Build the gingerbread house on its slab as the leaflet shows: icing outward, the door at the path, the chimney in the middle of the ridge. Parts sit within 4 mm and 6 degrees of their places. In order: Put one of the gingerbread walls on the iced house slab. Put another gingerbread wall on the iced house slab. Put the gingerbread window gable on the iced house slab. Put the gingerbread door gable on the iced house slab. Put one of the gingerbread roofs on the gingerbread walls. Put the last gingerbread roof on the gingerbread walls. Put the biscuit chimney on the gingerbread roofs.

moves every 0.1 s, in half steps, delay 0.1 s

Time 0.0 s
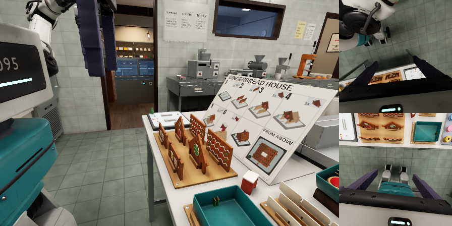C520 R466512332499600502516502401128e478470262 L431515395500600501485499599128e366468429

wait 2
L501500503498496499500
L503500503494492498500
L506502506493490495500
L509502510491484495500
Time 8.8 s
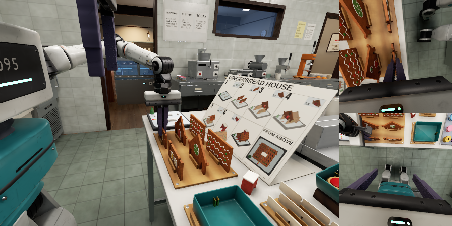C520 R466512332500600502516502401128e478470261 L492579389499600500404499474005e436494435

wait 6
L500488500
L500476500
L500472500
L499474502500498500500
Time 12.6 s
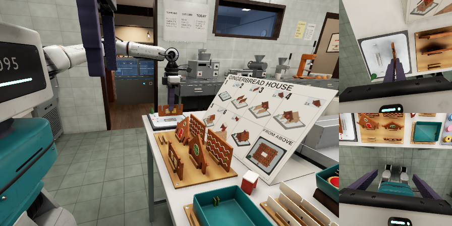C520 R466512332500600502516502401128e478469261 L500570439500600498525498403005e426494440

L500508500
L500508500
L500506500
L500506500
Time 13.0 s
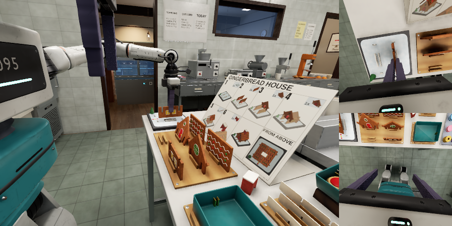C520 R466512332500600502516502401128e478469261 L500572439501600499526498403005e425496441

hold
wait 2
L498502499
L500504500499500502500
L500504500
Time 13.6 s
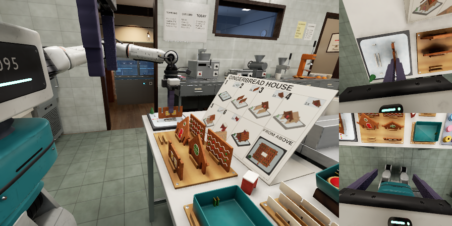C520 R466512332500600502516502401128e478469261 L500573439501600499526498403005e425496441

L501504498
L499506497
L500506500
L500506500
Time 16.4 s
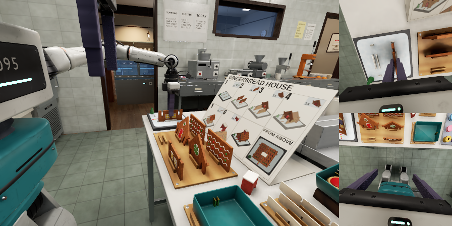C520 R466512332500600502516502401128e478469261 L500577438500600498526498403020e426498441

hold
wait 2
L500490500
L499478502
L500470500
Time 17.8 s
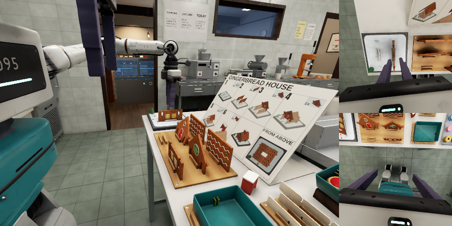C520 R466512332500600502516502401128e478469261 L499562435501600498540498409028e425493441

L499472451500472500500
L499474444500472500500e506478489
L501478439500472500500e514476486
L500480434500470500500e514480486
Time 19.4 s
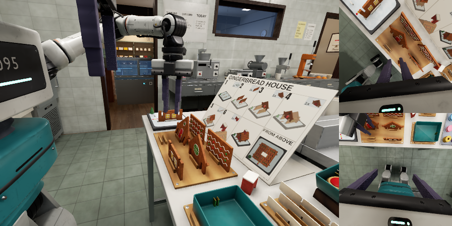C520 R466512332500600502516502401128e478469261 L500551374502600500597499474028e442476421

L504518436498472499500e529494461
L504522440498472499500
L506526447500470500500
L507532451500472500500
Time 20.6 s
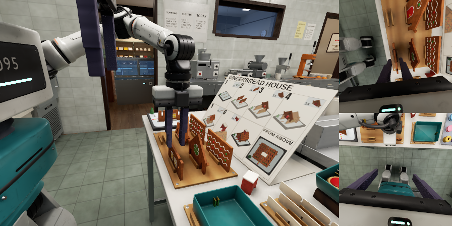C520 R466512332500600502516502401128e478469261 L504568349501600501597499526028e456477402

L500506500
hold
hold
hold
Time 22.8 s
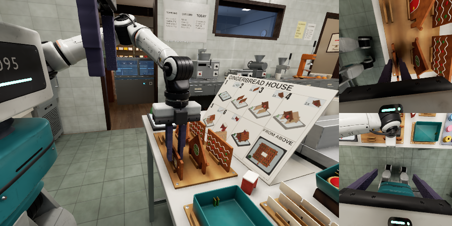C520 R466512332500600502516502401128e478469261 L504580349501600501597499526023e459482402

L500500500500500500495
hold
L500500500500500500496
hold
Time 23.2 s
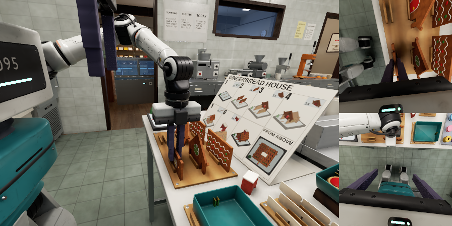C520 R466512332500600502516502401128e478469261 L504580349501600501597499526013e459482402

L500500500500500500497
hold
hold
hold
L500500500500500500497
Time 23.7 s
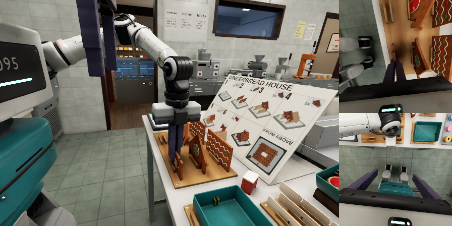C520 R466512332500600502516502401128e478469261 L504580349501600501597498526006e459482402

L500500500500500500505
L500500500500500500505
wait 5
L503488499
L503474499
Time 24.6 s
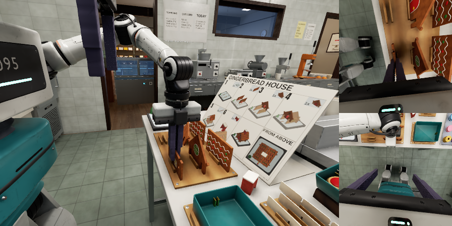C520 R466512332500600502516502401128e478469261 L504580349501600501597498526005e459482402

L502470501
L501470503
L497464508500502500500
L495458515500506500500
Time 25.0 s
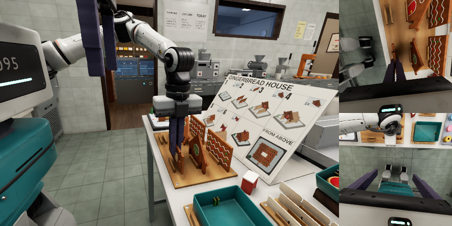C520 R466512332500600502516502401128e478469261 L504574349502600500597498526005e458479402

L495458526500518500500
L494460534499528502500
L493462544499530502500
L491464550500532500500
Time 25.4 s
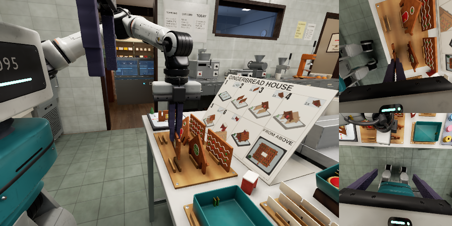C520 R466512332499600502516502401128e478469261 L503564354502600500599498513005e453476408

L491466556500532500500
L492468563502530501500
L494472570502532501500
L493474574502532501500
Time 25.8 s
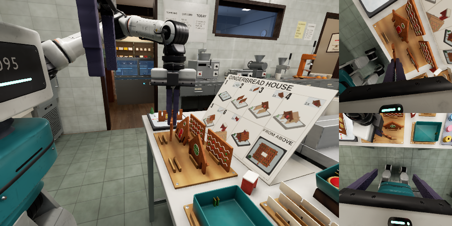C520 R466512332499600502516502401128e478469261 L501557367501600499599498489005e446476417

L492476576500530500500e461504539
L493478578500530500500
L494482583502532501500
L495488585502532501500
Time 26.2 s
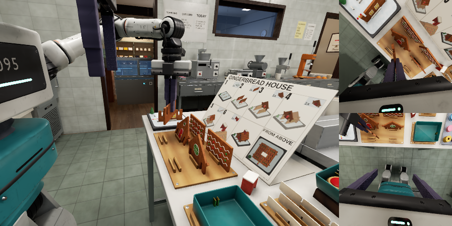C520 R466512332499600502516502401128e478470261 L499551384501600499594498465005e437478427

L494488587500532500500
L494488587500532500500
L494492587502532501500
L492500588502532501500e470516523
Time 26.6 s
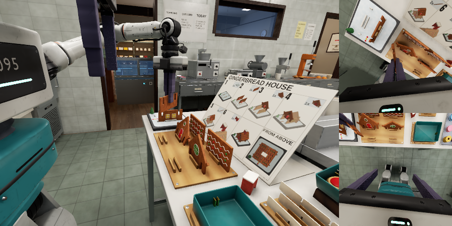C520 R466512332499600502516502401128e478470261 L498548403501600498582498443005e429482434

L492502588502532501500e472512520
L494502587501530498500
L496506583501530498500
L497510580502532501500
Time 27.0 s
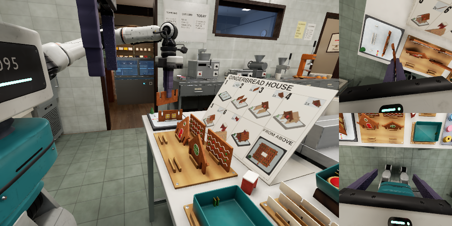C520 R466512332500600502516502401128e478469261 L496548423501600498566498425005e423486439

L498514576502532501500
L498518570500532500500
L496522564500532500500
L497524561503530499500
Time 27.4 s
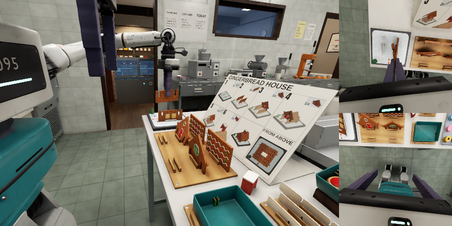C520 R466512332500600502516502401128e478469261 L495551440500600498546498411005e421490441

L498528552503526499500
L498530546500520500500
L499536538500512500500
L502540530e502508501
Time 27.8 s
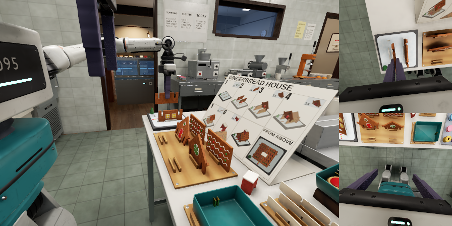C520 R466512332500600502516502401128e478469261 L495558452500600498528498404005e421494442

L503546522
L502546511
L500534506
L499516502
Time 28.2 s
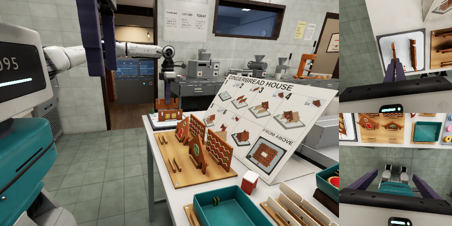C520 R466512332500600502516502401128e478469261 L495568457500600498526498403005e422497443

L500506500
L498506499
L498506499
L499508502
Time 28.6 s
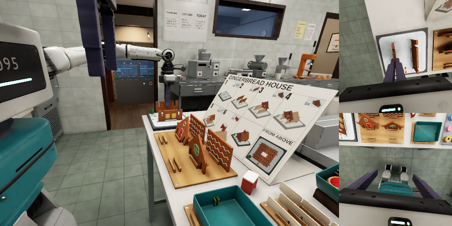C520 R466512332500600502516502401128e478469261 L495570458500600498526498403005e422498443

L500508500
L500506500
L500504500
hold
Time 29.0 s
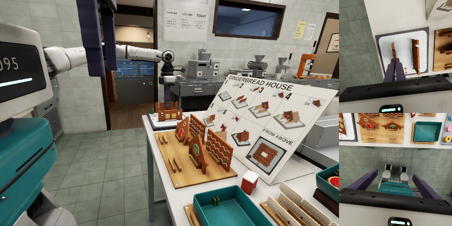C520 R466512332500600502516502401128e478469261 L495572458500600498526498403005e422498443

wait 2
L500500500
L502504501
L502506501
L501504498501500498500
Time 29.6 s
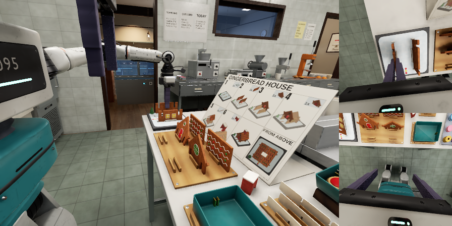C520 R466512332500600502516502401128e478469261 L495573458500600498526498403005e422498443

L501504498
L500504500
L500506500
L501506498
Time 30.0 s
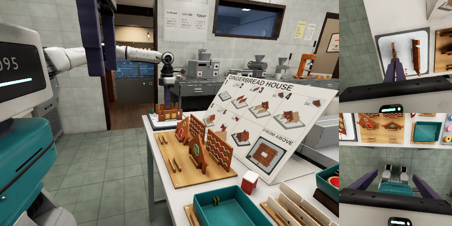C520 R466512332500600502516502401128e478469261 L495574458501600499526498403005e422499443

L501506498
L500504500
L500504500
L500506500
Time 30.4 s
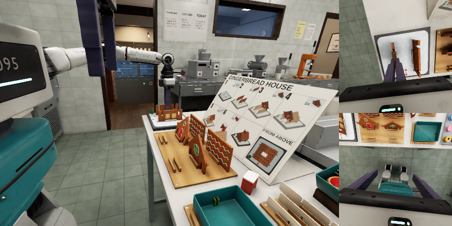C520 R466512332500600502516502401128e478469261 L495575457501600499526498403005e422499443

L500506500
L500506500
L500504500
L500504500
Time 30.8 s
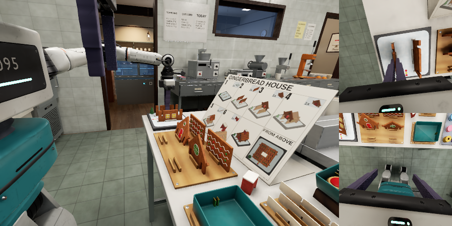C520 R466512332500600502516502401128e478469261 L495576457501600499526499403005e422500443

hold
L499506502
hold
L500500500500500500500
hold
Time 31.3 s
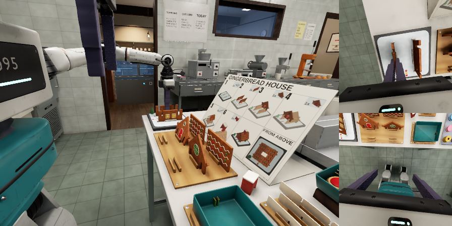C520 R466512332500600502516502401128e478469261 L495576457502600499526498403005e421500444

L502500501
hold
hold
hold
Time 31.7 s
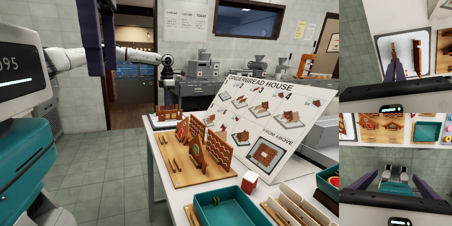C520 R466512332500600502516502401128e478469261 L495576457501600499526499403005e421500444

hold
L502500501499500502500
hold
L500502500
hold
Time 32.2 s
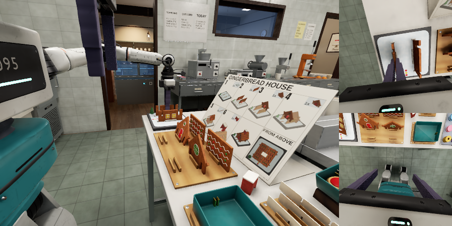C520 R466512332500600502516502401128e478469261 L495576457500600499526499403005e422500443

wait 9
L498502499
hold
L500502500
hold
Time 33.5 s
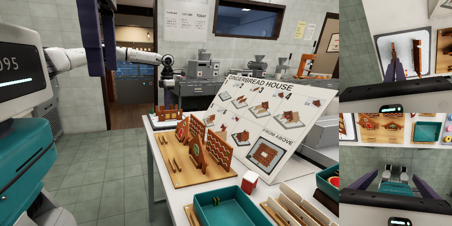C520 R466512332500600502516502401128e478469261 L495576457501600499526498403005e422500443

L500500500
hold
L499500502
L499502502
L500502500
hold
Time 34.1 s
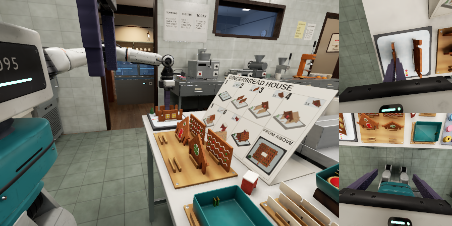C520 R466512332500600502516502401128e478469261 L495577458500600499526498403005e422500443

L500502500
hold
hold
hold
L500500500500500500523
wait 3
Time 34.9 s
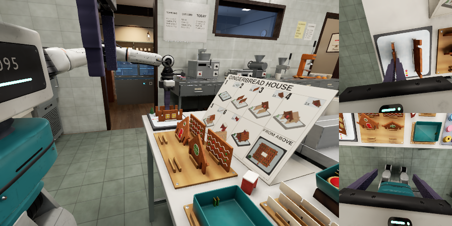C520 R466512332500600502516502401128e478469261 L495577458500600498526498403007e422500443

hold
hold
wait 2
L500488500
L500474500
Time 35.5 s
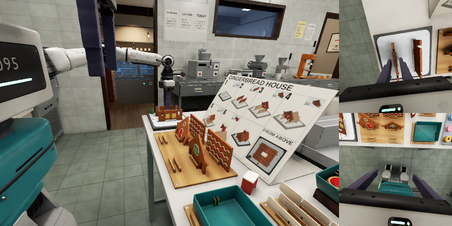C520 R466512332500600502516502401128e478469261 L495577458500600498526498403028e422500443

L500468500
L500468500
L502468501
L503470499500498500500
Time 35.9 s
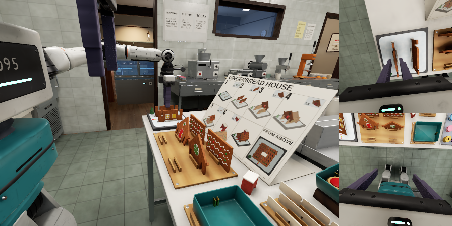C520 R466512332500600502516502401128e478469261 L495570458501600498526498403028e421498443

L503470492500486500500
L503466486500476500500
L504468476500472500500
L507472469500472500500
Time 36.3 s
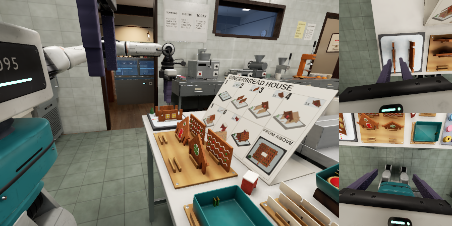C520 R466512332500600502516502401128e478469261 L495563455501600499538498407028e422496443

L510474459500472500500
L512474449500470500500
L513476441500470500500
L514480437499472502500e515478486
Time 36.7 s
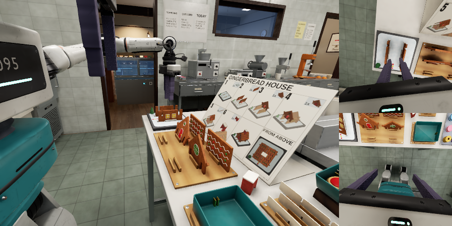C520 R466512332499600502516502401128e478469261 L498557445502600499558499418028e423493442

L517484434499472502500
L519484430500472500500
L517486423498472499500
L518486419498470499500
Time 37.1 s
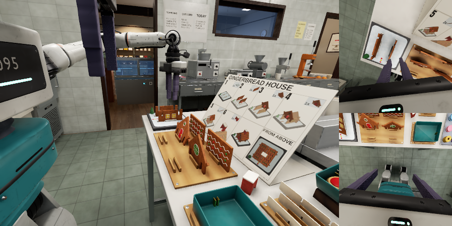C520 R466512332500600502516502401128e478469261 L501553430501600500574499433028e427489438

L519486418500470500500
L521486416500472500500
L523490413498472499500e536476466
L524494409498470499500e538476460
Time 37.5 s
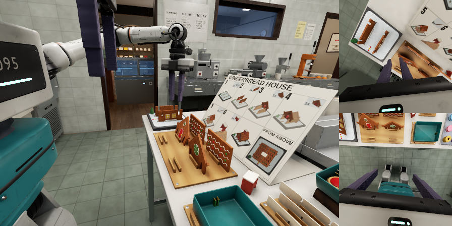C520 R466512332500600502516502401128e478469261 L506550411502600500587499451028e433485433

L523496411500470500500e540482459
L523498413500472500500e541484457
L523500413498472499500e540486455
L523504413498472499500e541490451
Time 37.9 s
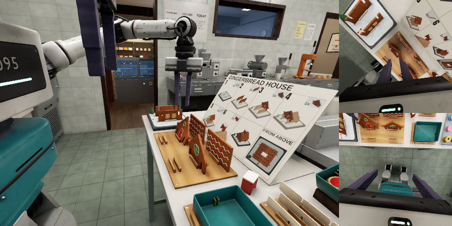C520 R466512332500600502516502401128e478469261 L511549391502600501596499472028e442480424

L522506414498472499500e539492450
L523508419498470499500
L523510425500470500500
L521510429500472500500
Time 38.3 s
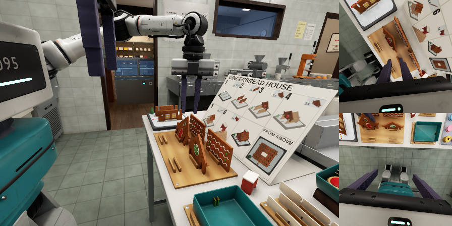C520 R466512332500600502516502401128e478469261 L516551372501600500600499495028e451478412

L519512435498472499500
L517516440498472499500
L514518448500472500500
L511518457501474498500
